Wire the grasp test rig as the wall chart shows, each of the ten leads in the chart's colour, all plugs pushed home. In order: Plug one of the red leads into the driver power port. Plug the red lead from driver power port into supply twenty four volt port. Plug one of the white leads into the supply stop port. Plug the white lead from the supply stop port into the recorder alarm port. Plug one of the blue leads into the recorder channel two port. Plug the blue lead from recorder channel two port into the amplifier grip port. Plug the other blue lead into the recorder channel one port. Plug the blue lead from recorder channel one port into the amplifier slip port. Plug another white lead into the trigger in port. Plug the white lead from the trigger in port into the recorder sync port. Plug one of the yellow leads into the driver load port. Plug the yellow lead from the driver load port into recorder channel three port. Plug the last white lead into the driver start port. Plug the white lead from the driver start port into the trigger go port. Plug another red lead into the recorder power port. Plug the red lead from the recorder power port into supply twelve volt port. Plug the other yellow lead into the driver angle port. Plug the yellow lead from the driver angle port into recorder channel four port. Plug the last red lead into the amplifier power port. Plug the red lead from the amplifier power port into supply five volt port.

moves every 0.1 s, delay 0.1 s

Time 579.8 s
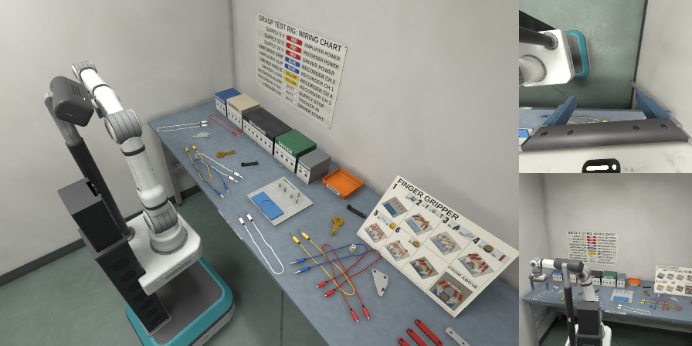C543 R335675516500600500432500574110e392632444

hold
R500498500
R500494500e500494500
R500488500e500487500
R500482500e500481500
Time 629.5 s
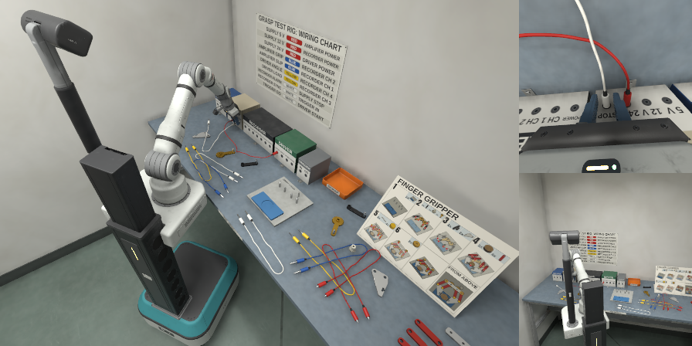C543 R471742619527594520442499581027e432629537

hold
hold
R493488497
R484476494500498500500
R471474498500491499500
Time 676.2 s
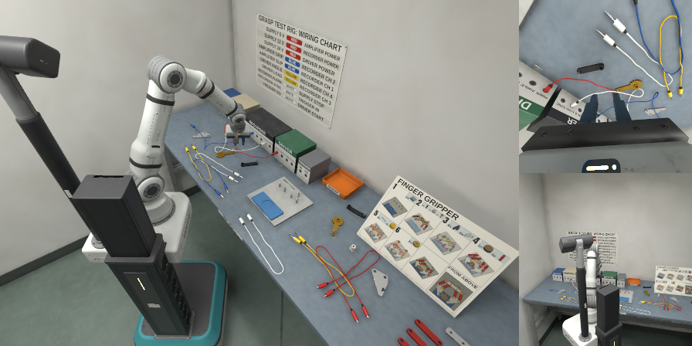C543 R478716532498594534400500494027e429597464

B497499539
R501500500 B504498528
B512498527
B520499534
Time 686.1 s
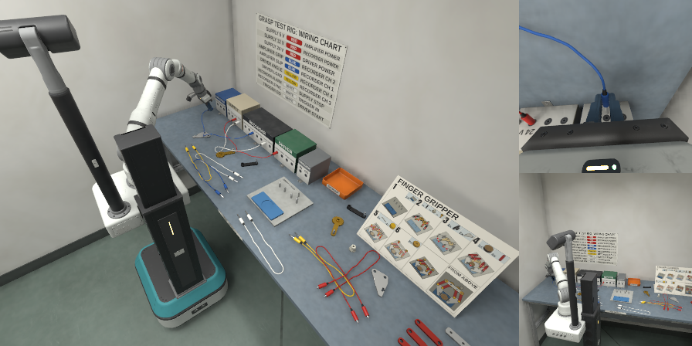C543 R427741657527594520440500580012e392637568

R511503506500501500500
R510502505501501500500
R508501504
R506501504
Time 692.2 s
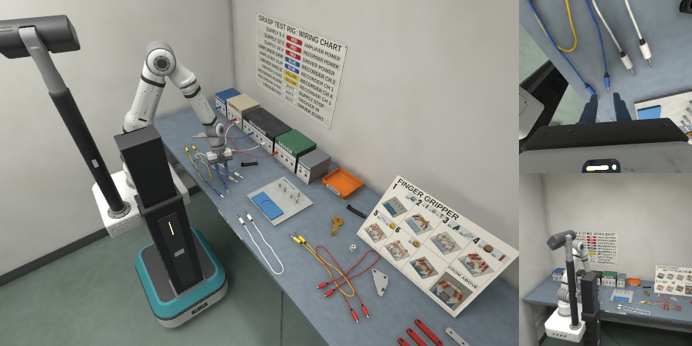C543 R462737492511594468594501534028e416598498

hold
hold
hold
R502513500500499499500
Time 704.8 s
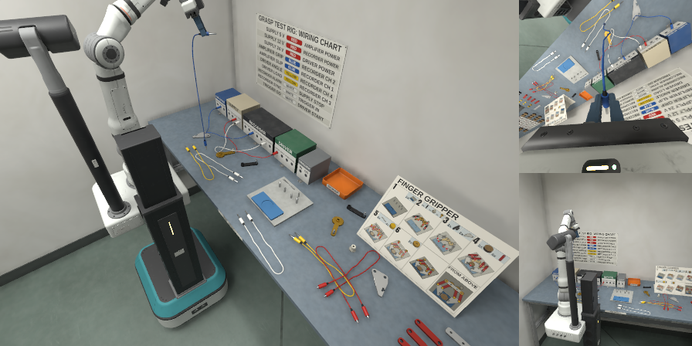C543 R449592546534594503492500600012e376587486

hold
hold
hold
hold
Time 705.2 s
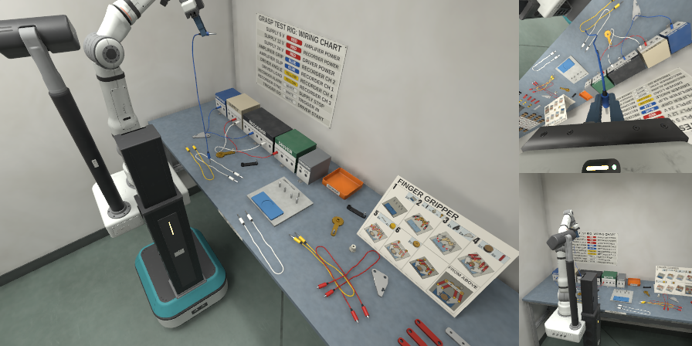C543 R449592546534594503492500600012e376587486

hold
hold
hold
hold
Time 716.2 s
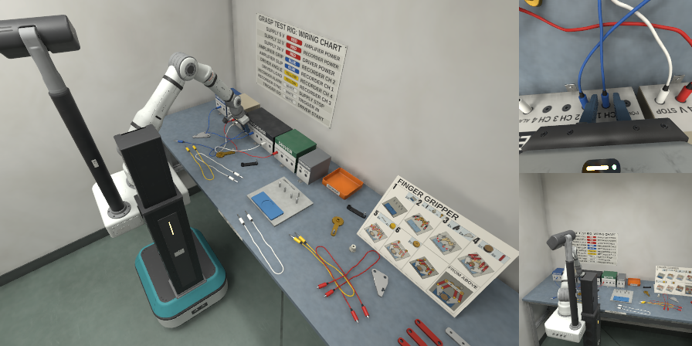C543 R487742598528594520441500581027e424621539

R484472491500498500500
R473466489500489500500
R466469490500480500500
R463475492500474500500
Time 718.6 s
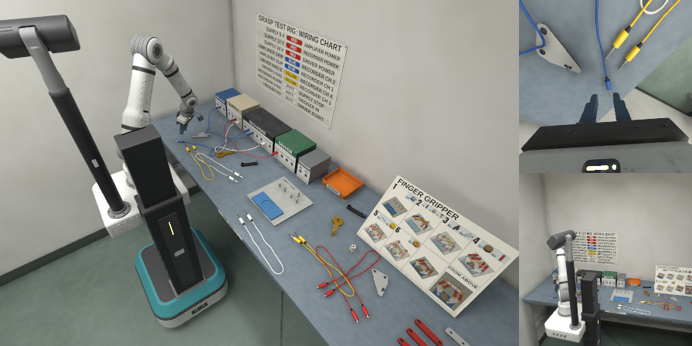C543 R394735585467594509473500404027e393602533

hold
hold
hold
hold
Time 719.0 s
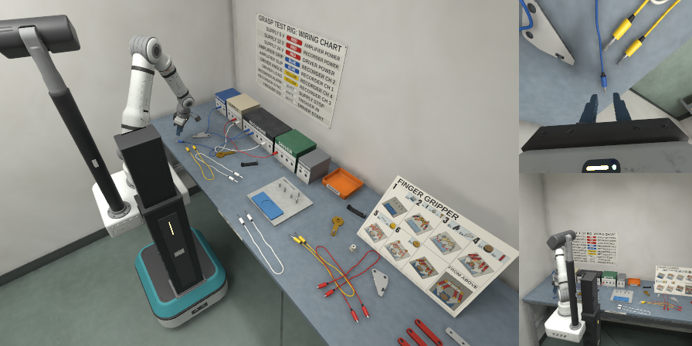C543 R390737585467594507479500402027e392603534

R499513501
R498526502500499500500
R498530503500498500500
R499526502
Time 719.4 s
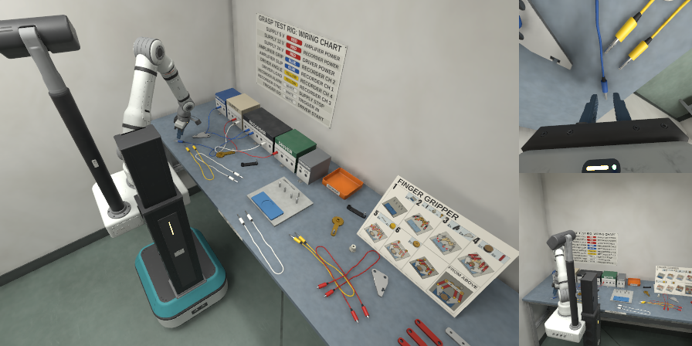C543 R390744586466594507480500402027e393606539

R499520500
R500515500
R500510500
R500505500
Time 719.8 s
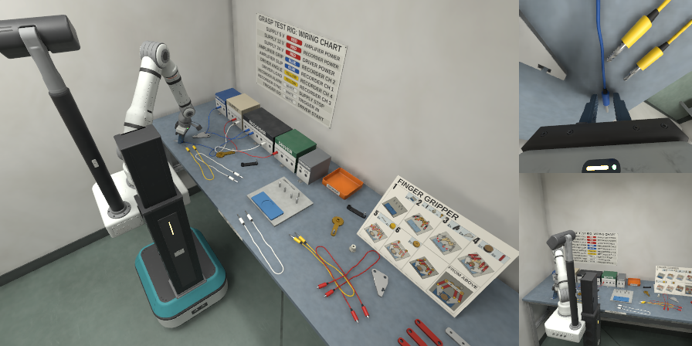C543 R389753586466594507480500402027e395612546

hold
hold
R500502500500500500472
hold
hold
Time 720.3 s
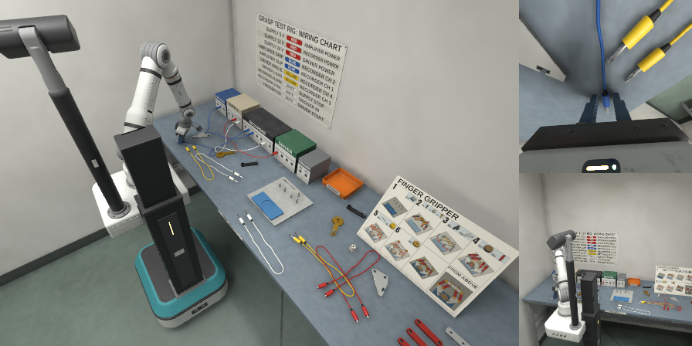C543 R389753586466594507480500402025e395613547

hold
hold
hold
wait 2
R497487508500502500500
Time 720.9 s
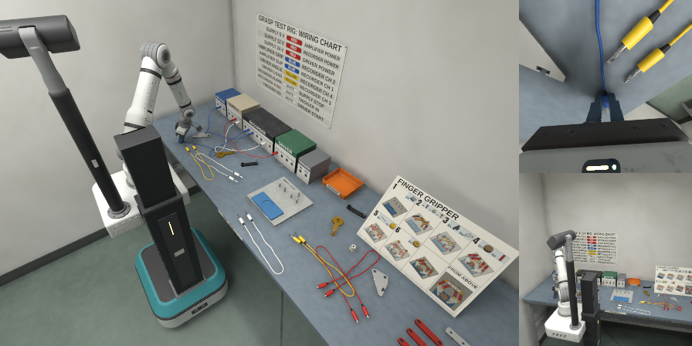C543 R389753586467594507480500402012e395613547

R494471517500504500500
R492457523500510500500
R492450527500517500500
R493446530500522500500
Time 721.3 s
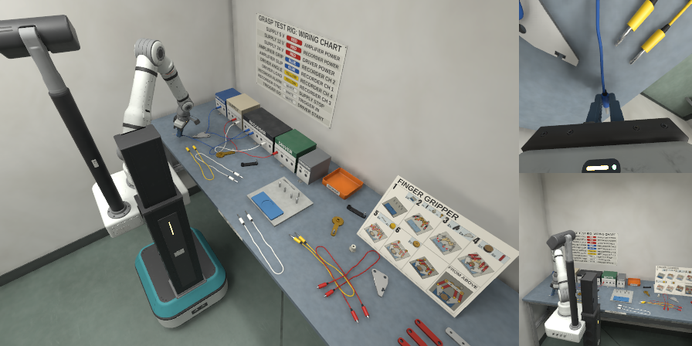C543 R388745591467594508476500403012e391607541

R495445531500523500500
R499444530501523501500
R502444529501523501500
R506444528500523500500
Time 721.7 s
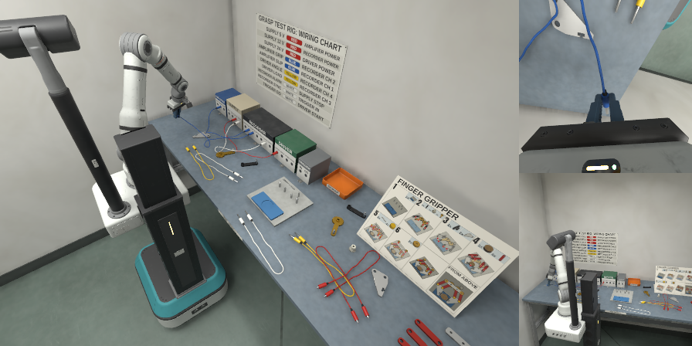C543 R385721604472594518446500416012e384598529

R511444528500523500500
R516444526500524500500
R521445524500524500500
R527447522501523500500
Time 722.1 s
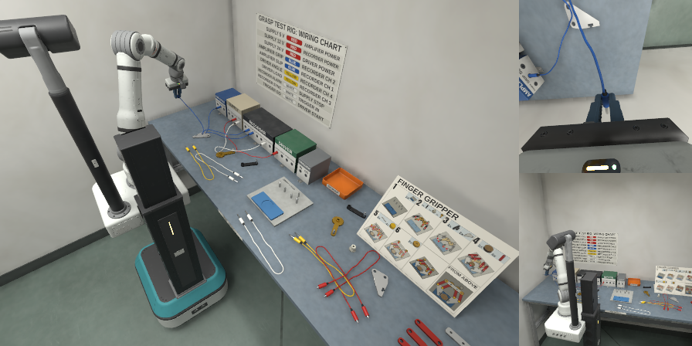C543 R390693617481594528418500443012e381594520

R533450520501523500500
R540455519500524500500
R544463520500523500500
R547487524500523500500
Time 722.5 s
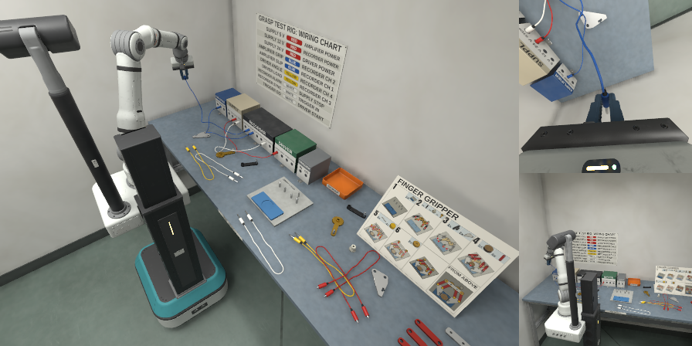C543 R404671626492594533403500476012e383594519

R546513526500523500500
R536536525501523500500
R525551521501523499500
R516559516500523499500
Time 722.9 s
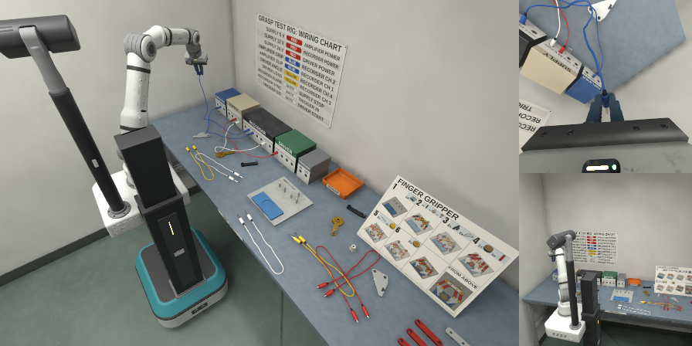C543 R423674636503594534401499511012e390600530

R511562514500523500500
R509563513501523500500
R507562512501523499500
R506563511500523500500
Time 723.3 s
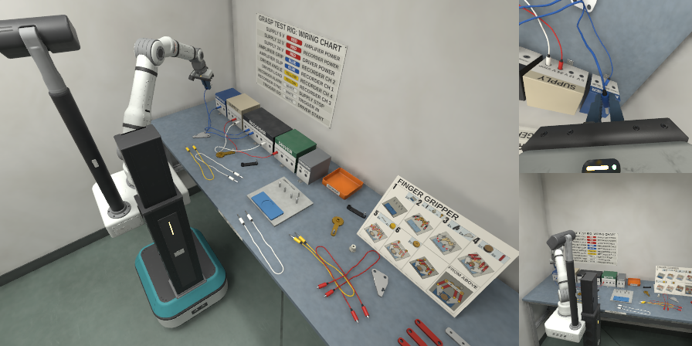C543 R430700643515594530411500545012e393609543

R505563511500522500500
R506559510501521500500
R505554509501519500500
R504544508500514500500
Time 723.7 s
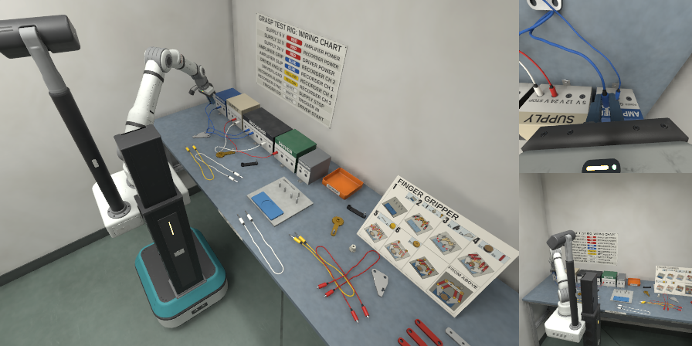C543 R433726647525594523431500572012e395623557

R503532506500508500500
R502517503
hold
hold
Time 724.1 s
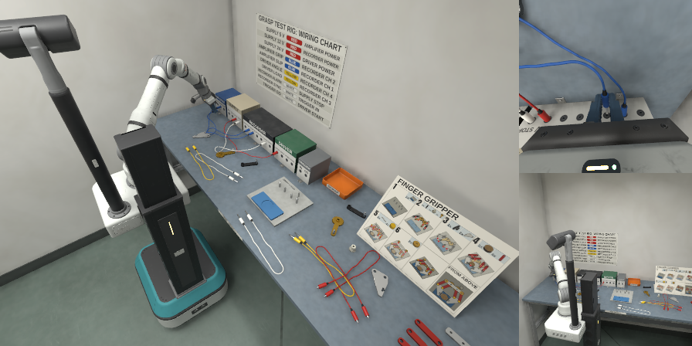C543 R435741650528594520442500581012e396633565

hold
hold
hold
hold
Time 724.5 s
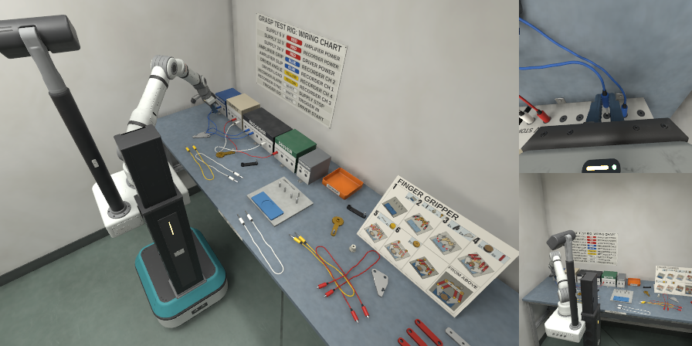C543 R435741650528594520442500581012e396633565

R504502502
R508504504
R508503504
R506501504500500499500
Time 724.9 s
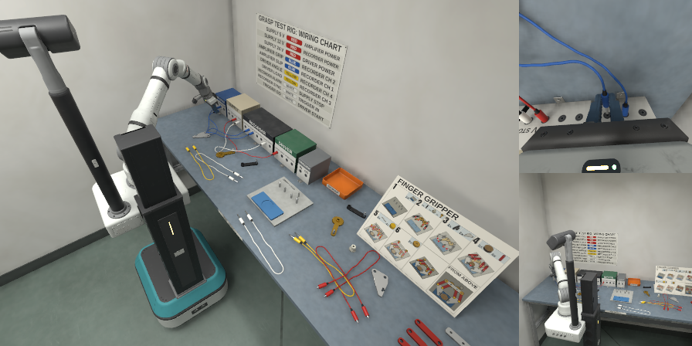C543 R437742651528594520442500581012e397635565

R505500504
R506500504
R509499506
R512499509
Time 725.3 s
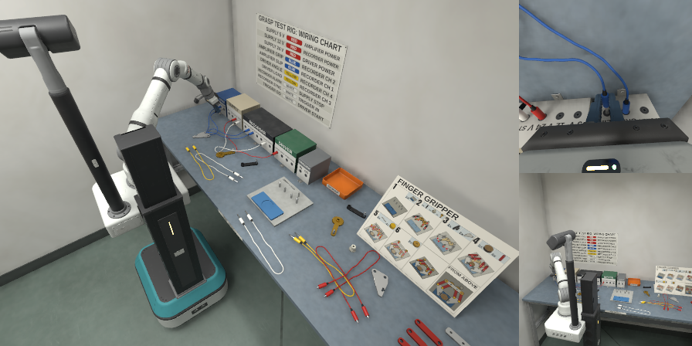C543 R439742653528594519442501581012e398637566

R514499510
R513499510
R512499509
R512499509
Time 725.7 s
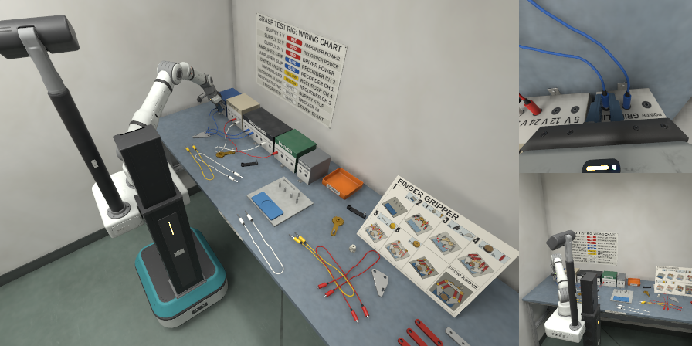C543 R443742655528594519442501581012e400641568

R508499506
hold
hold
R505499504
R502499502
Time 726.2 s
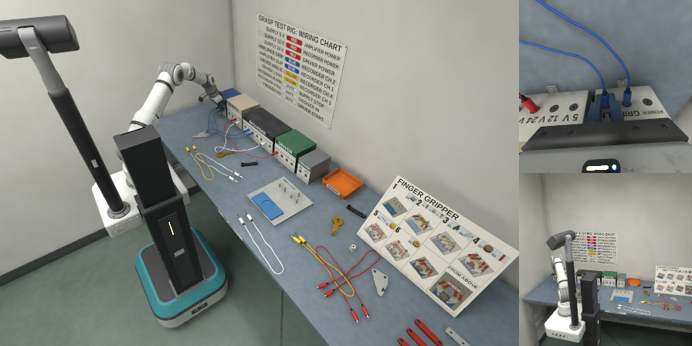C543 R444742657528594519442501581012e401643569

R499499499
R498499499
hold
hold
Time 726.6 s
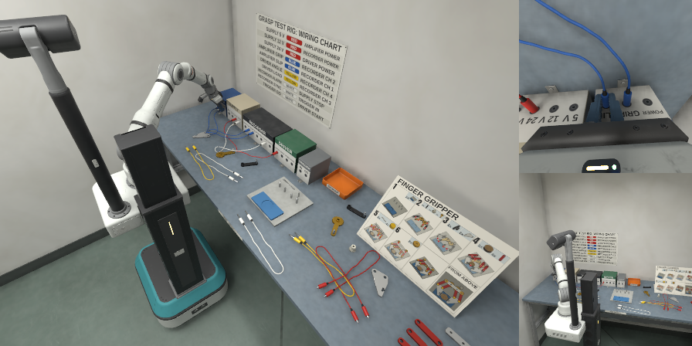C543 R444742657528594520442500581012e401641568

R498499499500500500516
hold
hold
hold
hold
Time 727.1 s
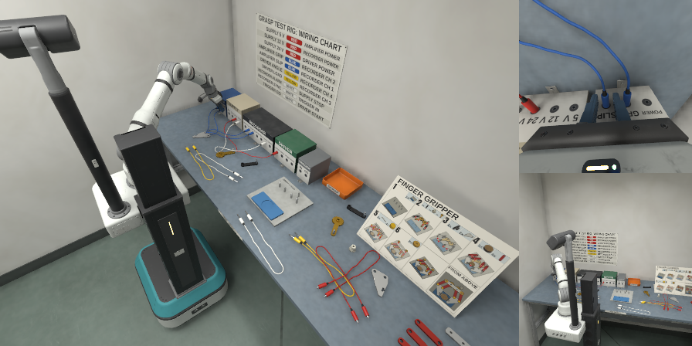C543 R444742657529594520442500581028e401641568

hold
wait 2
R495485492
R490470483500502500500
R492462468500506500500
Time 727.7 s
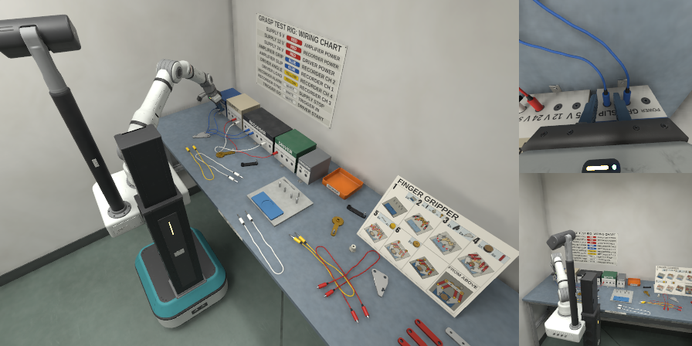C543 R443740655528594520442501581028e400639567

R499465454500510501500
R507471445500514501500
R511476440500517500500
R515482438499518500500
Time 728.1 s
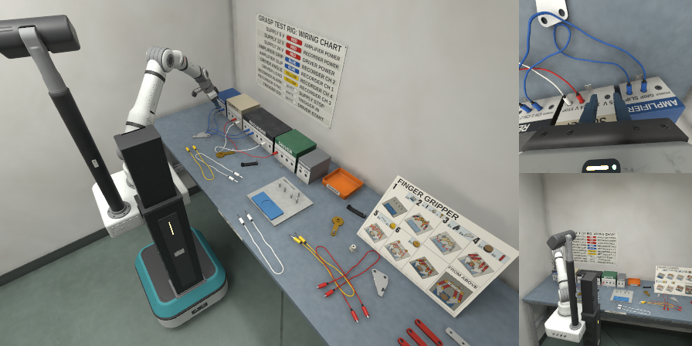C543 R443724634531594516456499590028e397620554

R517486437499518501500
R519490436500518501500
R519493436500518500500
R519496436499518500500
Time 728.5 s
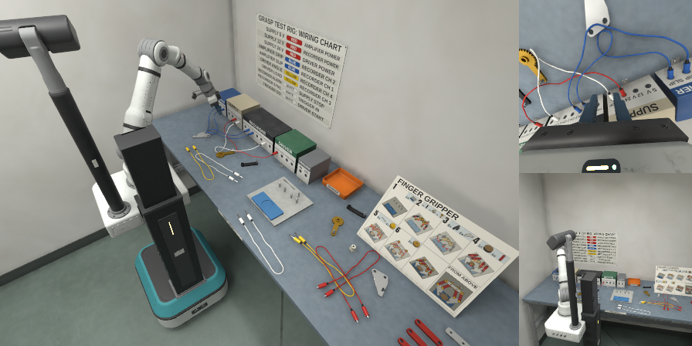C543 R449718610533594509478499598028e398607538

R519499436499519500500
R519503436499519500500
R519506436499518500500
R518510437499518501500
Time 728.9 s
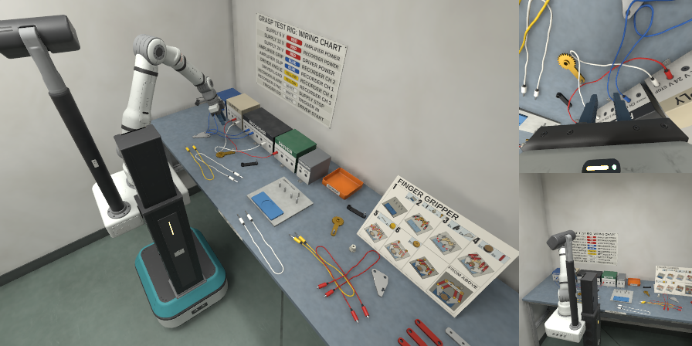C543 R458718579534594498509499600028e399600525

R518513437500518501500
R518516438500518500500
R517517439499518500500
R517519440499518500500
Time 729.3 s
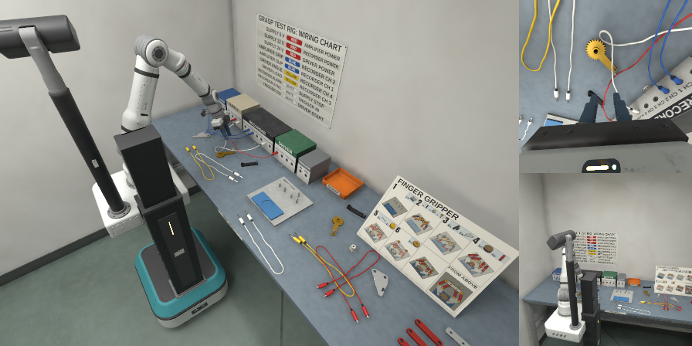C543 R465724551532594489535499594028e403597516

R517520441499518500500
R516520443499517500500
R515519447500515500500
R512515456500511500500
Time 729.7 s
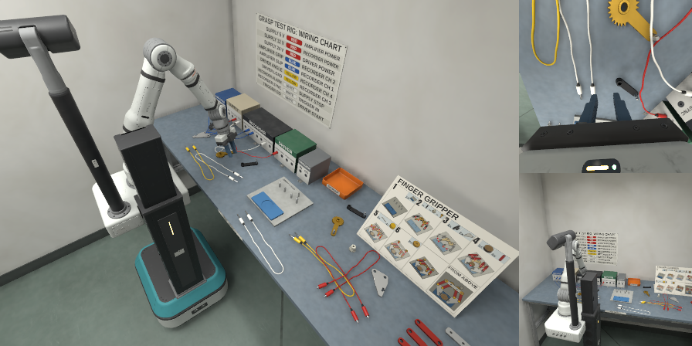C543 R472733526528594481558500582028e412599511

R509511468499507500500
R505506484
R502502495
R500500499500501499500
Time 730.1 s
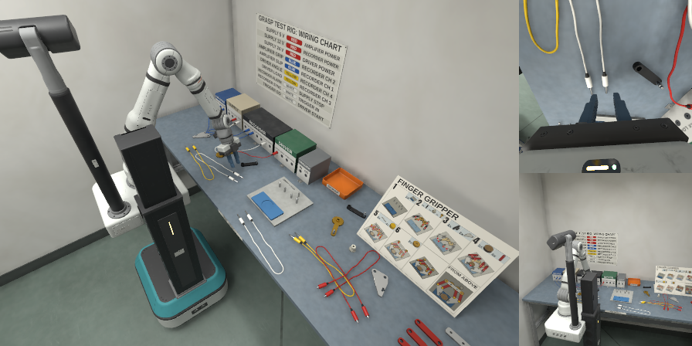C543 R475737514526594478565500576028e418601507

hold
R500499501500500500500
hold
R500500500
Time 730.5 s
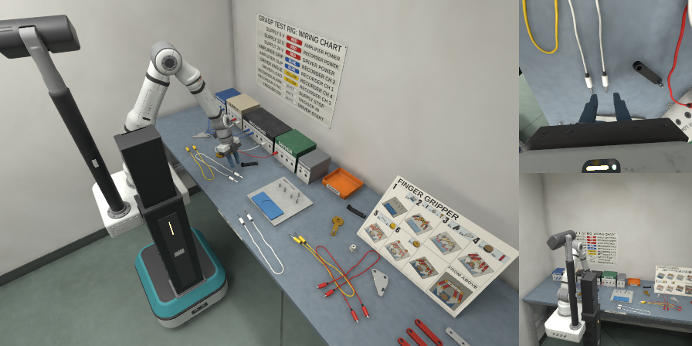C543 R475737514526594478565499576028e418601507

hold
R500502500
R501513500
R501525499
R501530499
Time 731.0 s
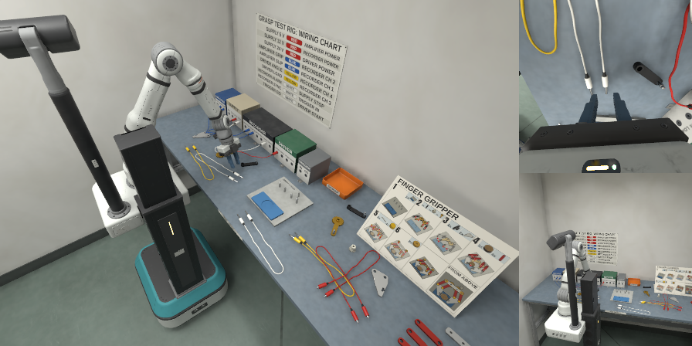C543 R475739514526594478565499576028e420602508

R500527500500499501500
R500521500
R500515500
R500509500
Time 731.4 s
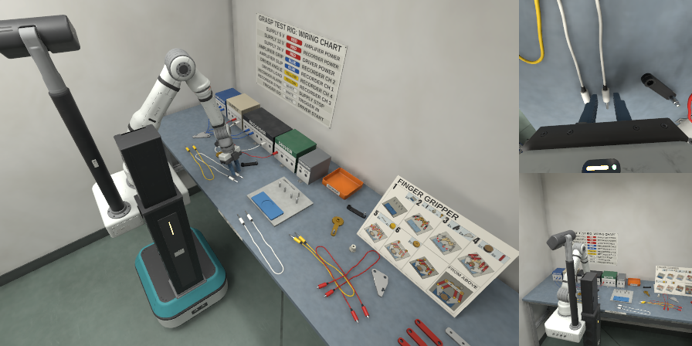C543 R476750514525594478565500576028e429609512

R500505501
hold
R500502500
hold
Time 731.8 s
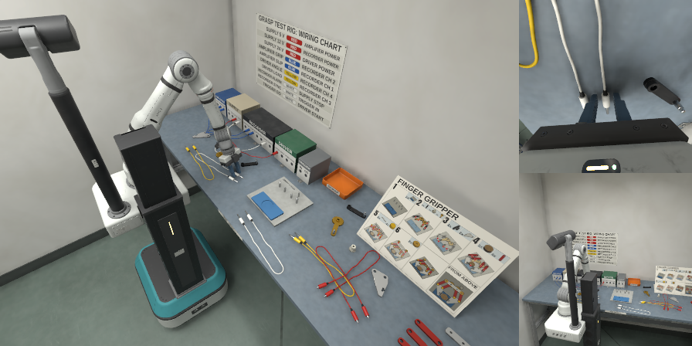C543 R476753514526594478564500576028e431611513

R500502500500500500472
hold
hold
hold
hold
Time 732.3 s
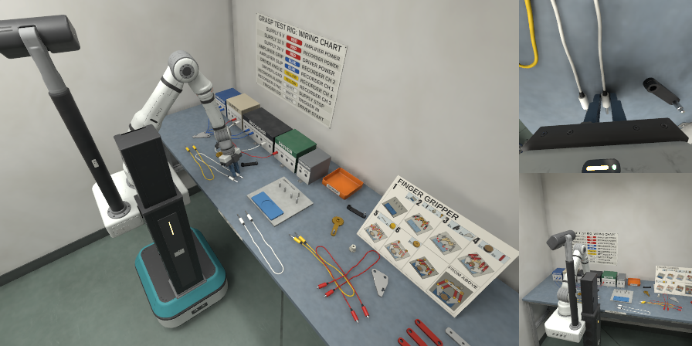C543 R476753514526594478564500576013e431611513

hold
hold
hold
R500485499
R501466499500499499500
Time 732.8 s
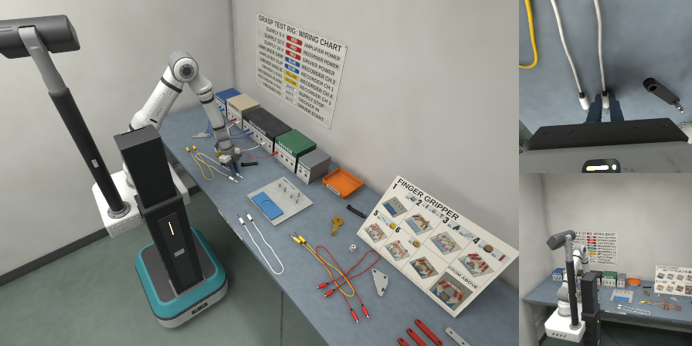C543 R476753514526594478564500576012e431611513

R502450499500495499500
R502442499499491500500
R503438500499489500500
R504436499500488500500
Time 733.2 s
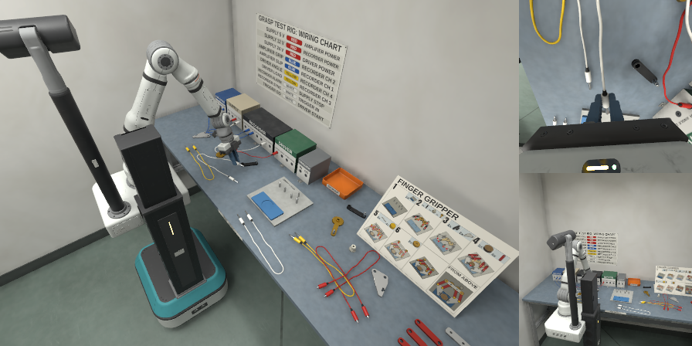C543 R477730514528594481557500582012e416599505

R505436498500487500500
R506437498499487500500
R506437498499487500500
R506437498499487501500
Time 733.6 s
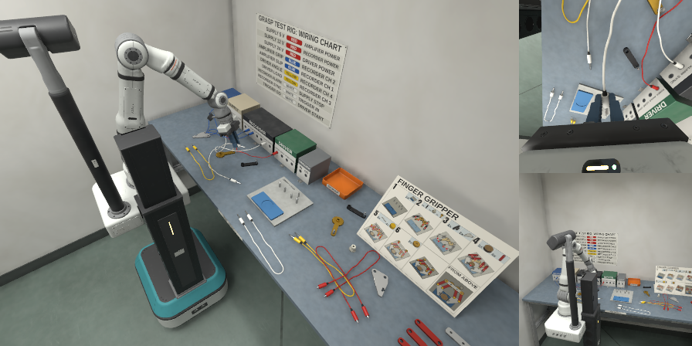C543 R478705513531594486542500591012e395590493

R506437497499487500500
R507437498500487500500
R506437498500488500500
R506437498499488500500
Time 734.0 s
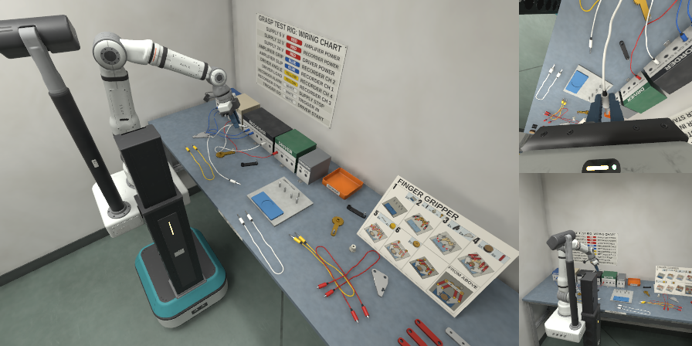C543 R481673512533594493521500598012e380587486

R505437498499487500500
R505437499500487500500
R504436499500488500500
R503438499499488500500
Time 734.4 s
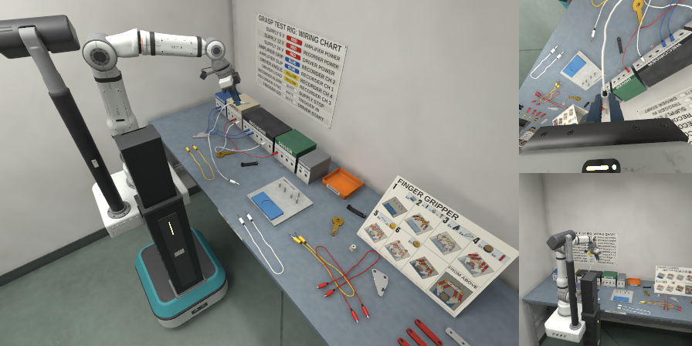C543 R483645512534594500502500600012e374587484

R503447500500489500500
R502458501500491500500
R502466500500493500500
R501470501500495500500
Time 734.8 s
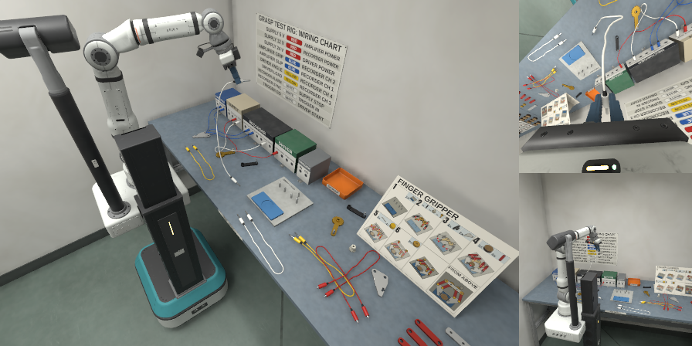C543 R483623512534594505486500599012e375587484

R500471501500495500500
R500470501500494500500
R501462501500492500500
R500457500500491500500
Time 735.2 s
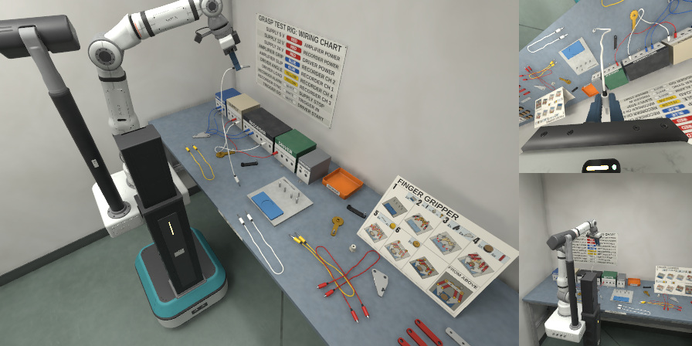C543 R483610512533594508477500597012e378587485

R496468498500490500500
R492488496500488500500
R492520495500487500500
R495549495499488500500
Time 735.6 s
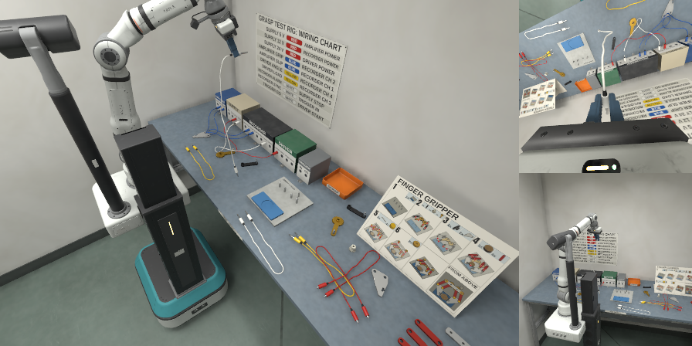C543 R481600511532594514461500592012e382587485

R503562495499488500500
R511562494500488500500
R518560492500490500500
R522559490500493500500
